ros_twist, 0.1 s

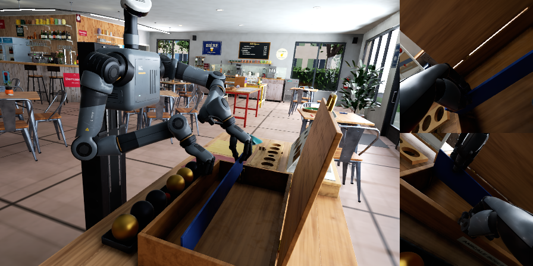R 441 -155 87, 2 2 -100, 99 -12 1, 0, tips 37 65 102, 25 44 64, 6 40 65, -13 37 60. L 557 -63 146, 2 0 -100, -99 12 -2, 0, tips 15 -39 123, 24 -55 125, 6 -55 124, -13 -56 121. Base. Camera 658 -1014 495, -26 93 -26, 96 28 6

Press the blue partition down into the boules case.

right_twist: {linear: {x: 0.000, y: 0.000, z: 0.000}, angular: {x: 0.00, y: 0.00, z: 0.00}}
right_gripper: {position: 0.000}
right_thumb: {thumb_x: 0.000, thumb_y: 0.000, thumb_z: 0.000}
right_index: {index_x: 0.000, index_y: 0.000, index_z: 0.000}
right_middle: {middle_x: 0.000, middle_y: 0.000, middle_z: 0.000}
right_ring: {ring_x: 0.000, ring_y: 0.000, ring_z: 0.000}
left_twist: {linear: {x: 0.052, y: -0.003, z: 0.026}, angular: {x: 0.00, y: 0.00, z: 0.00}}
left_gripper: {position: 0.000}
left_thumb: {thumb_x: 0.000, thumb_y: 0.000, thumb_z: 0.000}
left_index: {index_x: 0.000, index_y: 0.000, index_z: 0.000}
left_middle: {middle_x: 0.000, middle_y: 0.013, middle_z: -0.005}
left_ring: {ring_x: 0.000, ring_y: 0.000, ring_z: 0.000}
cmd_vel: {linear: {x: 0.004, y: 0.000}, angular: {z: -0.01}}
